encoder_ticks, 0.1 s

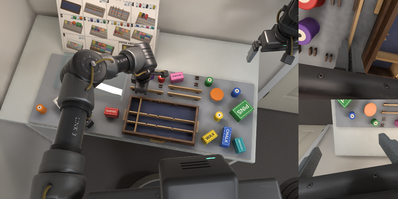R joints 119 44 -114 103 -83 20 146, 514 -346 332, 0 0 -100, 0 100 0, 110. L joints 85 -3 -129 66 -53 11 -121, 562 58 33, 0 0 -100, -97 25 0, 3. Torso joints 813. Base. Camera 103 57 1113, 35 -2 -93, -8 -100 -1
3404,2545,756,3220,1107,2271,3712,110,3020,2013,585,2794,1447,2170,677,3,813,0,0,2048

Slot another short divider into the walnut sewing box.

3404,2546,756,3221,1107,2271,3712,110,3028,2015,589,2803,1442,2171,680,0,813,0,0,2048
